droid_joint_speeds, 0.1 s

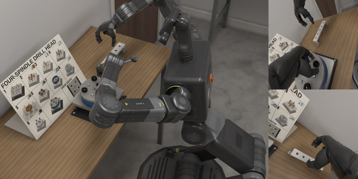R joints 126 52 -90 122 -103 94 -97, 471 -199 182, 0 1 -100, 97 -25 0, 59, tips 15 10 124, 24 84 125, 6 84 125, -10 40 66, -22 39 60. L joints 130 41 -101 128 91 -53 40, 389 32 139, 0 0 -100, -61 79 0, 22, tips 14 -21 125, 15 -73 126, 6 -44 74, -10 -40 66, -21 -40 59. Torso joints 180. Camera -45 1357 1391, 17 -71 -68, -97 -23 0

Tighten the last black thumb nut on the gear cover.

[0.00, 0.00, 0.00, 0.00, 0.00, 0.00, 0.00, 0.38, 0.000, 0.000, 0.000, 0.000, 0.000, 0.000, 0.000, 0.000, 0.000, 0.000, 0.000, 0.000, 0.000, 0.000, 0.000, 0.18, -0.12, -0.03, 0.13, -0.28, -0.29, 0.98, 0.74, 0.000, 0.000, 0.000, 0.000, 0.000, 0.000, 0.000, 0.000, 0.000, 0.000, 0.000, 0.000, 0.000, 0.000, 0.000, 0.000]
